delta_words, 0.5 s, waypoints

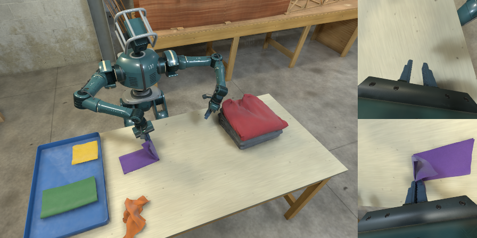R -182 979 827, 16 98 7, -90 18 -40, 4. L 188 1011 1060, -40 91 -14, 14 21 97, 26. Base. Camera 1938, 0 70 71, 100 0 0

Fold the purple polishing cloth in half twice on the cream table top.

R left 43 down 14 near 19 tipaway 3 tipright 7 close 4
